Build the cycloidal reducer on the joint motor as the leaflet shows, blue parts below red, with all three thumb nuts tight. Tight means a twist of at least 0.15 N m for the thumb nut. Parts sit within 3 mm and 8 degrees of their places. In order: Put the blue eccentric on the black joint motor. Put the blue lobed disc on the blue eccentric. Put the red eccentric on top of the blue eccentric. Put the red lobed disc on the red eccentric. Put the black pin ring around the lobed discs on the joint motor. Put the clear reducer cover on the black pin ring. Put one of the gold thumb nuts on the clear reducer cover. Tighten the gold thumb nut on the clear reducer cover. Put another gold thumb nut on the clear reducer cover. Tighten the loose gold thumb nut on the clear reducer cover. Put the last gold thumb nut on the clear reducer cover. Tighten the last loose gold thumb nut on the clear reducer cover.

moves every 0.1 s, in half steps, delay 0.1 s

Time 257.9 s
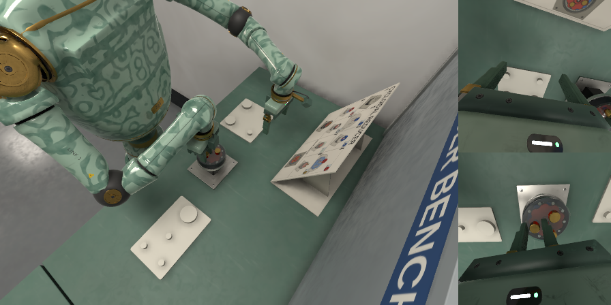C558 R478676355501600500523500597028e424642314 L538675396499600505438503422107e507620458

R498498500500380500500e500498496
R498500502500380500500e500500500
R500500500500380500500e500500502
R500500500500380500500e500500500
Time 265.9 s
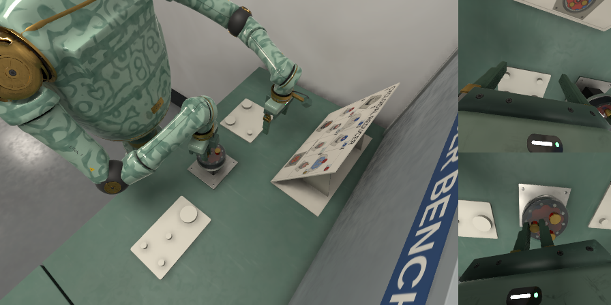C558 R478676355501600500545499589019e420648325 L538675396499600505438503422107e507620458

R498500502500622500500e500502502
R498502502500620500500e500500502
R500502502500620500500e500500502
R500500502500620500500e500500502
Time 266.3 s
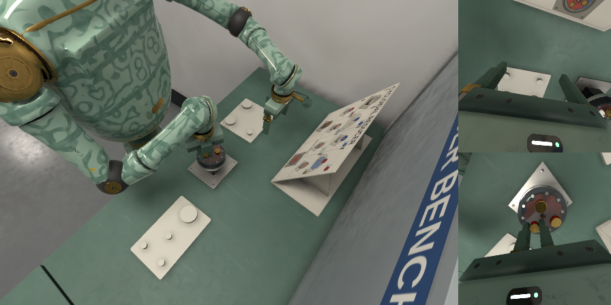C558 R476676356501600500597499522019e420648325 L539675395499600505438503422107e507620458

R500500502500620500500e498502502
R500502502500620500500e498500502
R498502502500622500500e498500502
R498502500500622500500e498502504
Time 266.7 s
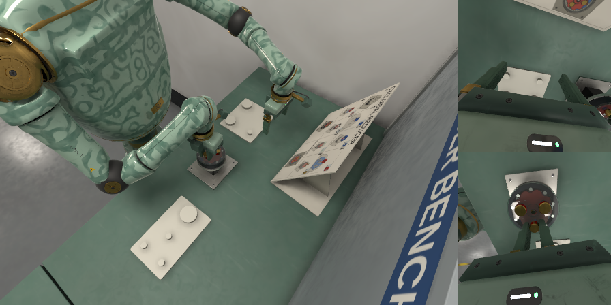C558 R476676358500600499580499440019e420648325 L538675396499600505438503422107e507620458

R500502502500620500500e498504506
R500502502500620500500
R500502502500620500500
R500502502500604500515e496502502
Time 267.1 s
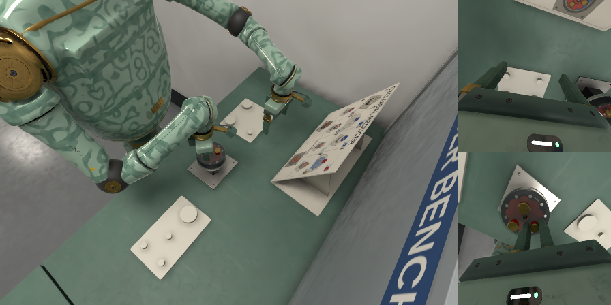C558 R478676359499600499504499400019e419649326 L538675396499600505438503421107e507620458

R500502502500524500509
R500500500500436498500e508490472
R500498500500388498500
R500498498500378500500
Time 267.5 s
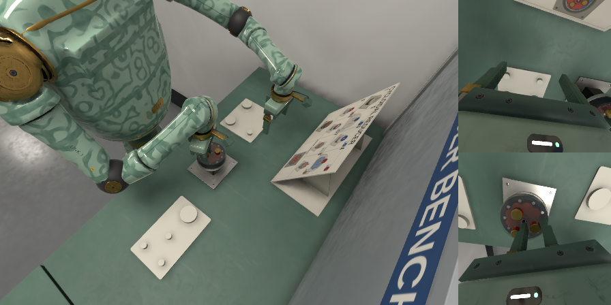C558 R478677360499600499484499401028e420648324 L539675396499600505438503421107e507620458

R500500500500380500500e519478459
R500500500500380500500
R500498500500380500500e512484477
R498498500500380502500e504494492
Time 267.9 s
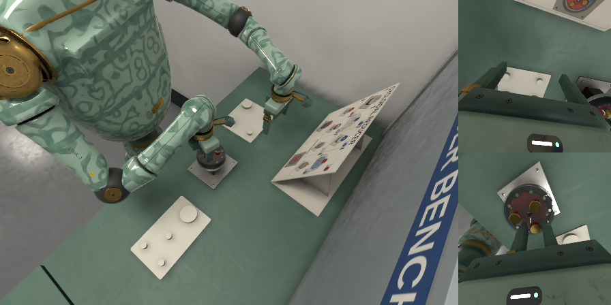C558 R477677359501600499566499425028e423643316 L539675396499600505438503421107e507620458

R498500500500380502500e500500500
R498500500500382500500e498502502
R500498500502382500500e498500500
R500498500500380500500e500498498
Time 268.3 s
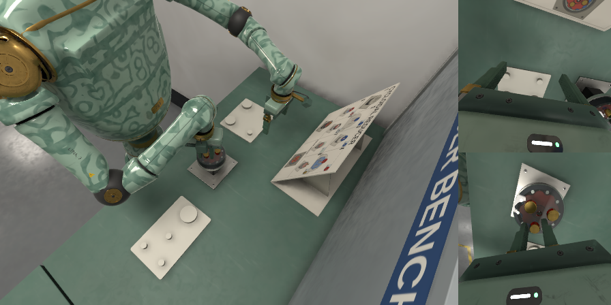C558 R476677357501600499600499502028e424643315 L539675396499600505438503421107e507620458

R500500500500380500500e502500500
R500500500500380500500e500502500
R498500500500378500500e500500500
R498498500500380500500e500498498
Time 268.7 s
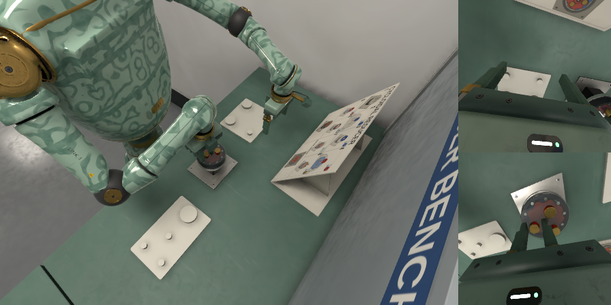C558 R477677356500600500562500578028e424643315 L538675396499600505438503422107e507620458

R498498500500380500500e500500500
R500498500500380500500e498502500
R500500500500378500500e498500500
R500500500500378500500e498500500
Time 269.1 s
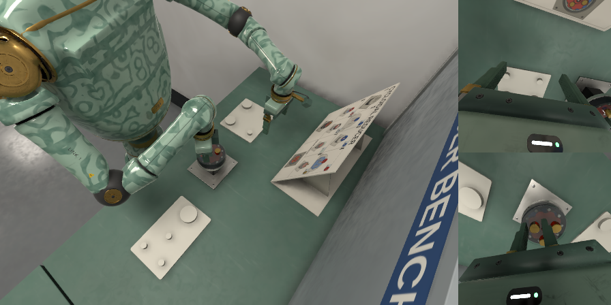C558 R479676356500600500469500595028e424642315 L539675396499600505438503422107e507620458

R498500500500380500500e498502500
R498500500502380500500e498502500
R500500500502380500500e500500498
R500498500500380500500e502498500
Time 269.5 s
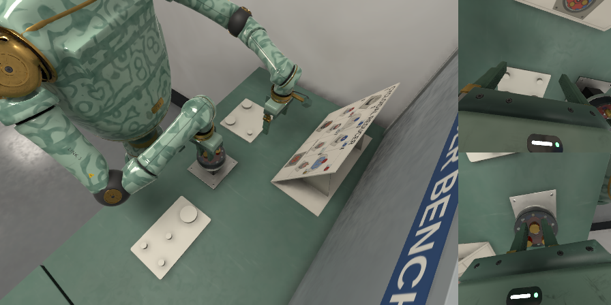C558 R480676357500600501412499547028e424643314 L538675396499600505438503422107e507620458

R498498500500380500500e500500502
R498498502500388500500e500500500
R500500502500428500500
R500500500
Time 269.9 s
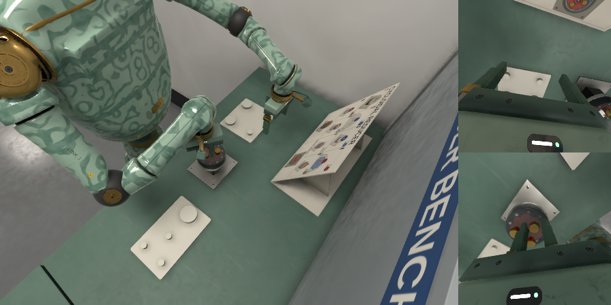C558 R480676359499600500409499458028e424642314 L538675396499600505438503421107e507620458

R500500500500496500500
hold
R498500500500508500484
R498500500500548500500
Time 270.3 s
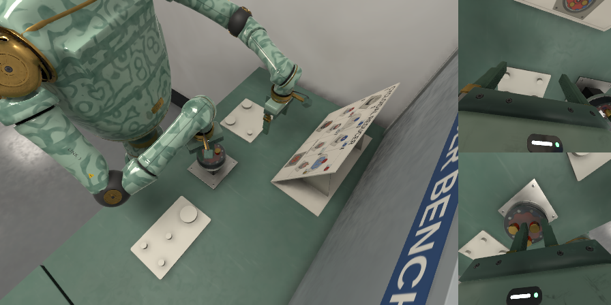C558 R480676359499600500412499453028e424642314 L539675396499600505438503422107e507620458

R498500500500592500500
R498500500500614500500
R498500502500620500500
R498500502500620500500
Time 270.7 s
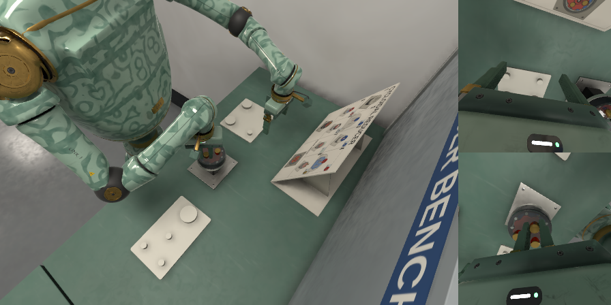C558 R480677358499600500400499505019e422645319 L539675396499600505438503421107e507620458

R498500502500620500490
R498500502500620498500e489510521
R498500502500620498500e493504510
R498500502500618500500e498502504
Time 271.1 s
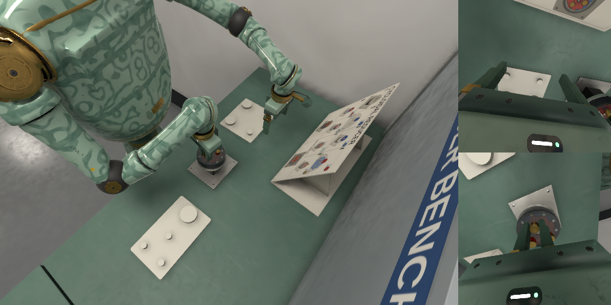C558 R480677356500600501440499580019e419648325 L539675396499600505438503422107e507620458

R498500502500618500500e500500500
R498500502500618500500e500500500
R498500500500618500500e500500498
R498500500500620500500e500500498
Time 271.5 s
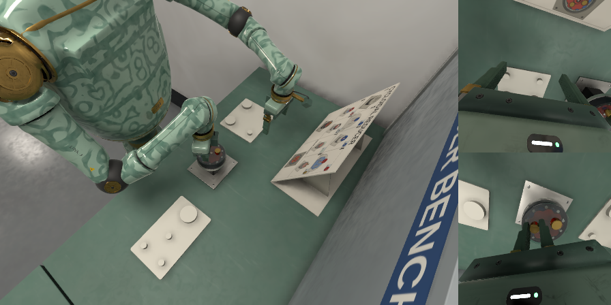C558 R478677355501600500521499598019e419648326 L539675396499600505438503422107e507620458

R498498500500618500500e500498498
R498498500500618500500e500500500
R500500500500618500500e500500502
R500500500500620500500e502500500
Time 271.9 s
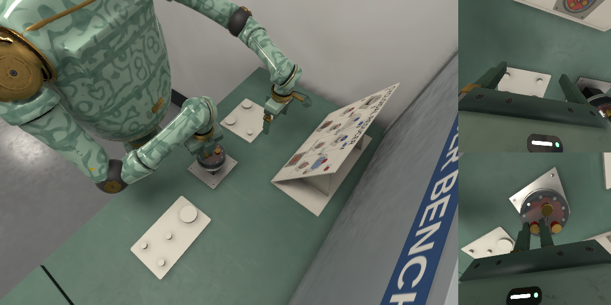C558 R477677356501600500588499548019e419648326 L539675396499600505438503421107e507620458

R500500500500620500500e500500500
R500500502500618500500e500500502
R500500502500618500500e498502504
R498500502500618500500e500502502
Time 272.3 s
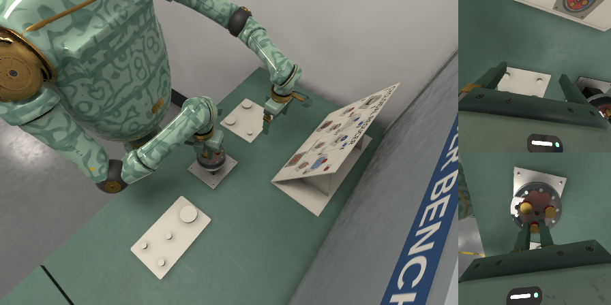C558 R476677358500600499593499464019e419648326 L539675396499600505438503422107e507620458

R498500502500618500500e500502502
R500500502500618500500e500500500
R500500502500604500514
R500500500500522500509e502496494
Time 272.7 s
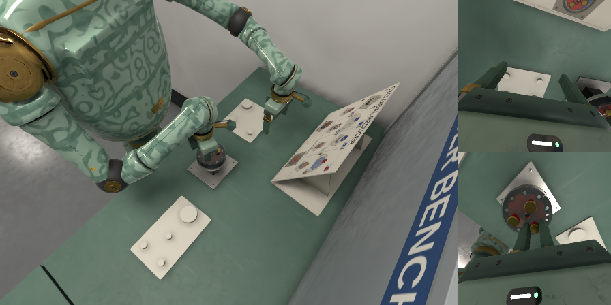C558 R477677359500600499533499406019e419649326 L539675396499600505438503422107e507620458

R500500500500434500500
R500498498500388500500
R498498498500380500500
R498498498500380500500e517478457
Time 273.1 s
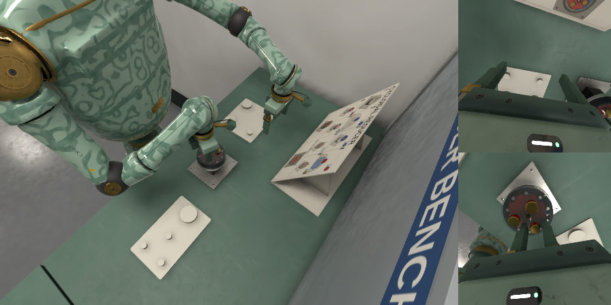C558 R477677359500600499564499423028e421646321 L539675396499600505438503421107e507620458

R500500500500380500500
R500498500502380500500e512486475
R498498502502380500500e505496490
R498498500500380500500e502498496
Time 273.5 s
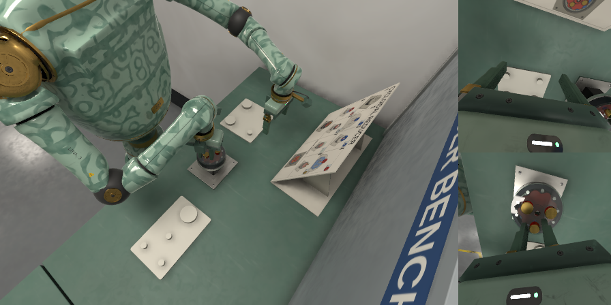C558 R476677357500600499599500488028e424643315 L539675396499600505438503422107e507620458

R500500500500380500500e500500500
R500500500500380500500e498500502
R500500500500380500500e498500502
R498498500500380500500e498500500
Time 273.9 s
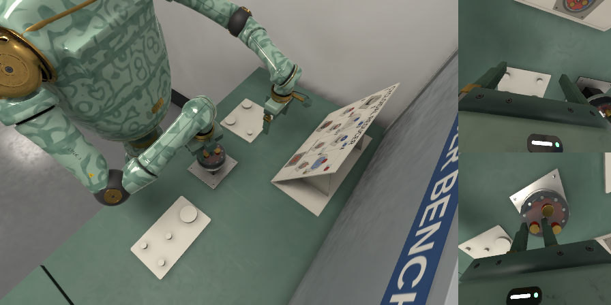C558 R477677356500600500572500569028e424643315 L539675396499600505438503421107e507620458

R498500500500380500500e498502500
R500500500500380500500e500502500
R500498502500378500500e500500498
R500498502502380500500e500498500
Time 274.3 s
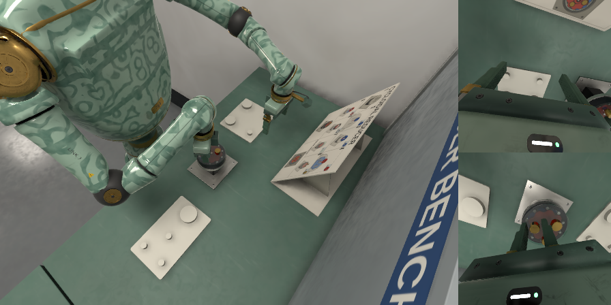C558 R479677355500600500493500600028e424643315 L538675396499600505438503422107e507620458

R500500500500380500500e498500500
R500500498500380500500e498502500
R498500500500380500500e500500498
R498500502500380500500e500500500
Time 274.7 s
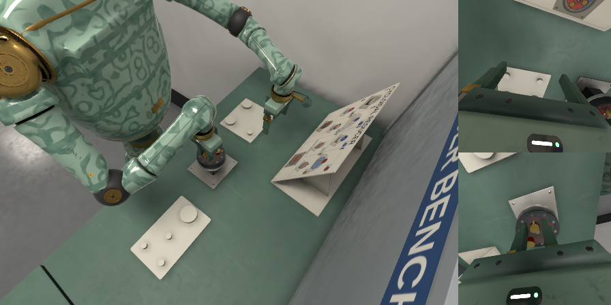C558 R480677357500600500419499559028e424643315 L538675396499600505438503422107e507620458

R500500502500380500500e500500502
R500498502500380500500e500500502
R500498500500380500500e504494492
R498500500500380500500
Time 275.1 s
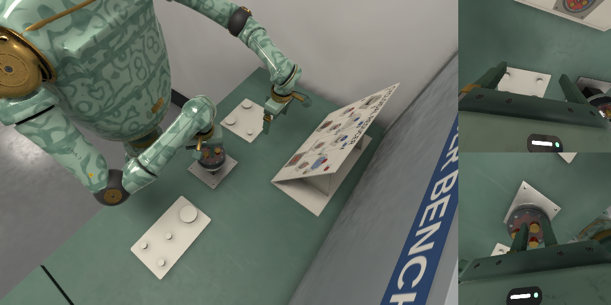C558 R480677359499600500403499476028e424642315 L539675396499600505438503422107e507620458

R498500500500386502500
R500498500500428500500
R500498500500474500500
hold
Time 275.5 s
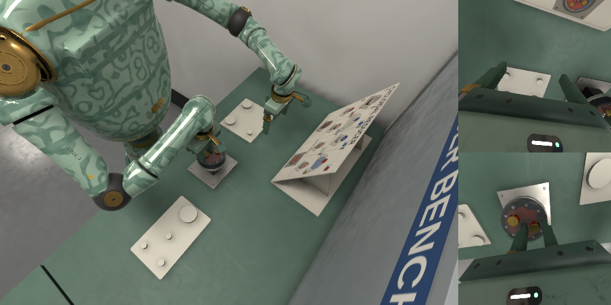C558 R479677359499600499445499416028e427639310 L539675396499600505438503422107e507620458

hold
R500500498500544500472
R500500498500588500500
R498500500500608500500
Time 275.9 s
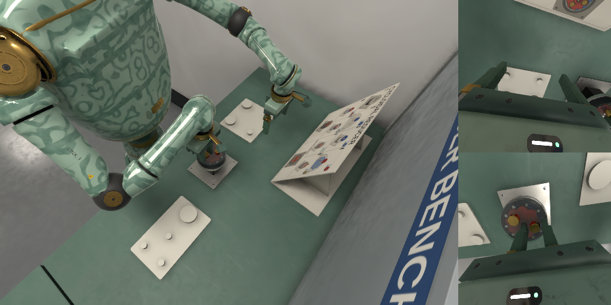C558 R479677359499600499438499422023e426640311 L539675396499600505438503422107e507620458

R500500502500610500500
R498500502500610498500
R498500502500610498500
R498500500502610500500
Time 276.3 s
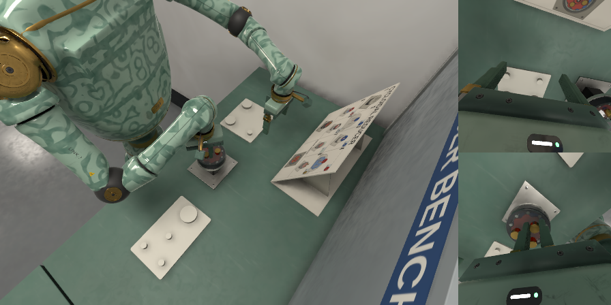C558 R480677358499600500401499489019e423644318 L539675396499600505438503421107e507620458

R498500500502610500500
R498500500500608498500
R500500502500608500500e493508520
R498500502500610500500e500502504
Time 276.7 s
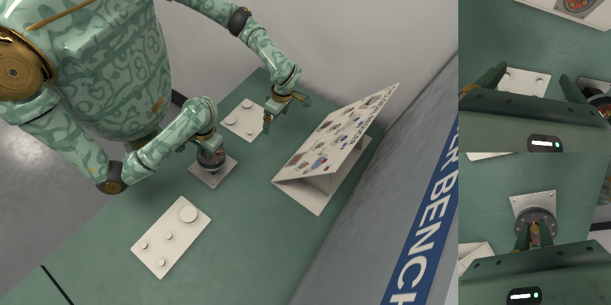C558 R480677357499600501422499563019e419648325 L539675396499600505438503421107e507620458

R498500500500608500500e500500498
R498500500500608500500e498500498
R498500502500608500500e500500500
R498500500500610500500e500500500
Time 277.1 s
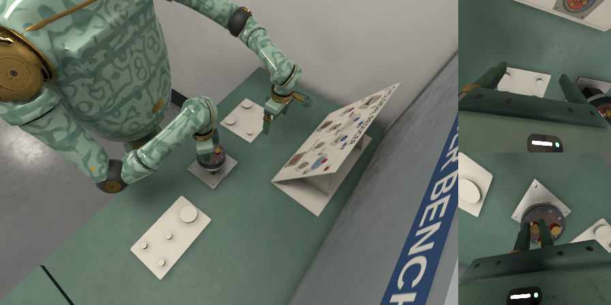C558 R479677356500600501490499600019e419648326 L539675396499600505438503422107e507620458

R498500500500610500500e500500500
R498500502500608500500e500500500
R498500502500610500500e502500500
R498500502500610500500e502500500
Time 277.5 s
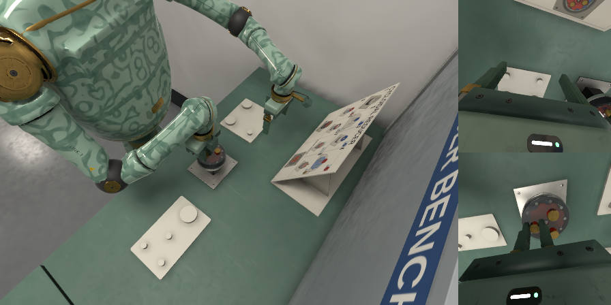C558 R477677356501600500564499577019e419648326 L539675396499600505438503422107e507620458

R498500500500608500500e500500500
R498500500500608500500e502498500
R498500500500608500500e502498500
R498500500500608500500e500500502
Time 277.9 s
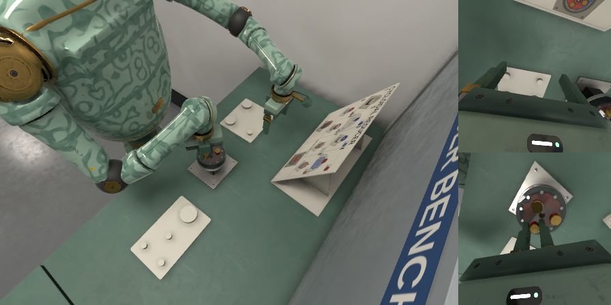C558 R476677357501600500600499508019e419649326 L539675396499600505438503421107e507620458

R498500500500610500500e500500504
R498500500500610500500e500500502
R498500500500610500500e500500500
R498500500500608500500e502500498
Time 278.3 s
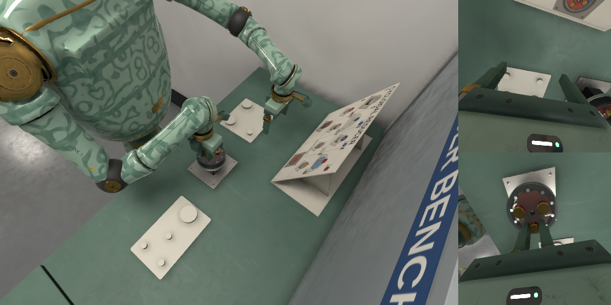C558 R477677358500600499575499434019e419649326 L539675396499600505438503422107e507620458

R498500500500602500500e500500502
R500500500500486500500e500500500
hold
hold
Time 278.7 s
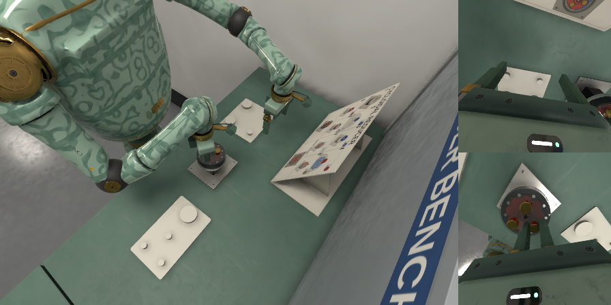C558 R477677359500600499538499408019e419649326 L539675396499600505438503422107e507620458

hold
hold
R500500500500500500514
R500500500500500500509
hold
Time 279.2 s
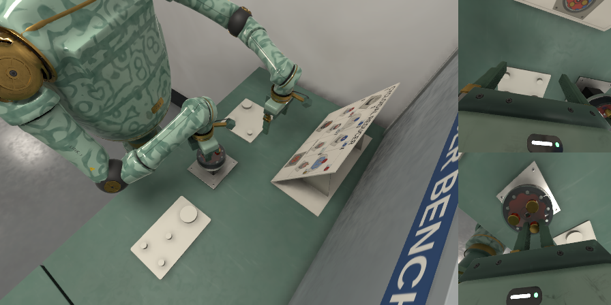C558 R477677359500600499550499413020e419648326 L538675396499600505438503422107e507620458

hold
R498498500
R498498500500498500500
R500498500500494500500
hold
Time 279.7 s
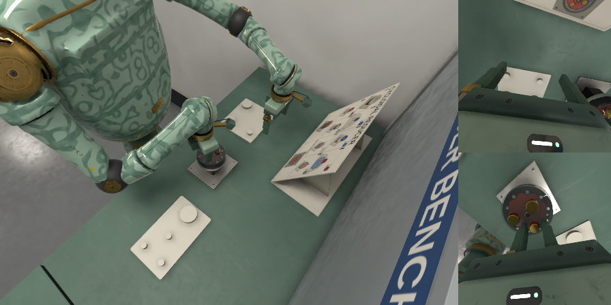C558 R477677359500600499551499414028e419648326 L539675396499600505438503421107e507620458

hold
R498500500500500500472
hold
hold
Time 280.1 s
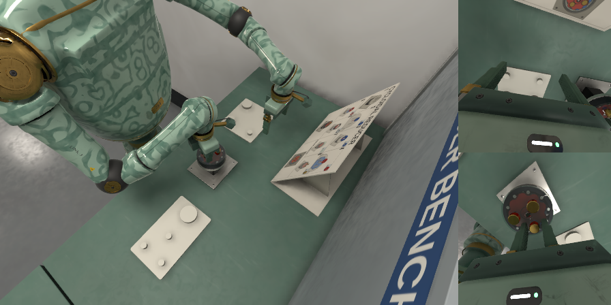C558 R477677359500600499552499415019e419648325 L539675396499600505438503422107e507620458

hold
R500500500500504500500
R500500500500534500500e498502506
R500500500500570500500e496502508
R498500500500590500500e495504510
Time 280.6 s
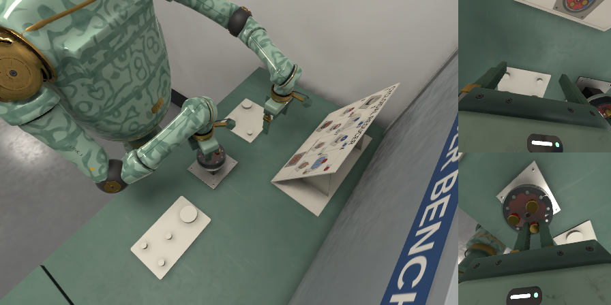C558 R477677359500600499544499410019e419648326 L538675396499600505438503422107e507620458

R498500500500592500500
R498500500500582500500
R500500500500568500515
R500500500500554500508
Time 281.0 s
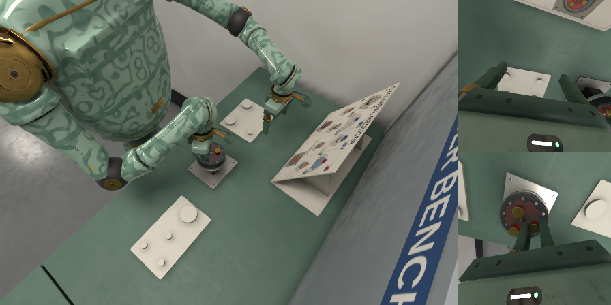C558 R478677359499600499477499403024e418649328 L538675396499600505438503421107e507620458

R500498502500540500500e502498494
R500498502500488500500
R500498500500430500500e510490471
R498500498500396500500
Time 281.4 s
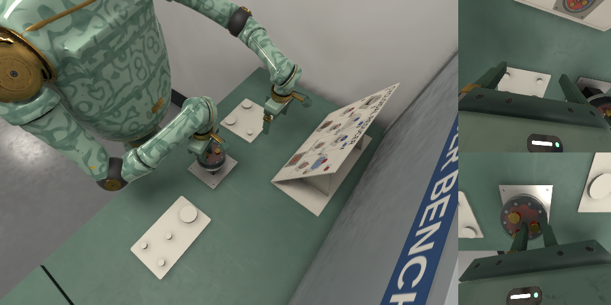C558 R479677360499600499462499407027e419649327 L539675396499600505438503422107e507620458

R498500500500390500500e513484461
R500500500500390500500
R500498500500392500500e516480463
R500500500500392500500
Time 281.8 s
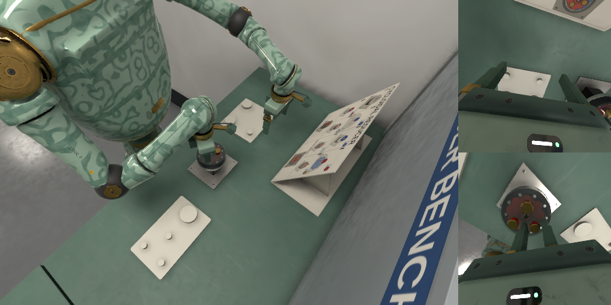C558 R477677359500600499538499407027e421646320 L539675396499600505438503422107e507620458

R498500500500392500500e509488481
R498498502500392500500e503494492
R500498502500392500500e502496496
R500498500500390500500e500500500
